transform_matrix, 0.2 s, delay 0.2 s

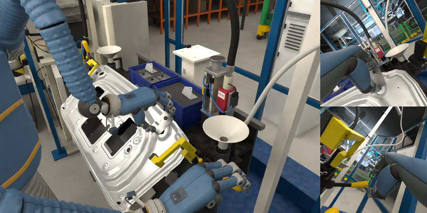R 960 -33 197, 69 49 -53, 43 30 85, 70, tips 27 27 198, 37 123 200, 7 123 199, -22 124 194. L 697 267 209, 37 40 -84, -58 -60 -55, 79, tips 26 -23 198, 42 -128 200, 11 -128 199, -19 -68 91. Camera 890 -553 811, -19 82 -54, 98 21 -3
right matrix: -0.578 0.434 0.691 0.960 0.816 0.304 0.492 -0.033 0.003 0.848 -0.530 0.197; gripper: 0.070; thumb: 0.027 0.027 0.198; index: 0.037 0.123 0.200; middle: 0.007 0.123 0.199; ring: -0.022 0.124 0.194
left matrix: 0.720 -0.585 0.373 0.697 -0.694 -0.598 0.401 0.267 -0.011 -0.548 -0.837 0.209; gripper: 0.079; thumb: 0.026 -0.023 0.198; index: 0.042 -0.128 0.200; middle: 0.011 -0.128 0.199; ring: -0.019 -0.068 0.091

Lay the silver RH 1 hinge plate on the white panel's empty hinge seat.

right matrix: -0.578 0.434 0.691 0.960 0.816 0.305 0.491 -0.033 0.003 0.848 -0.531 0.197; middle: 0.007 0.122 0.199
left matrix: 0.712 -0.539 0.450 0.712 -0.702 -0.546 0.457 0.212 -0.001 -0.642 -0.767 0.141; gripper: 0.064; thumb: 0.027 -0.038 0.196; index: 0.041 -0.121 0.200; middle: 0.011 -0.123 0.199
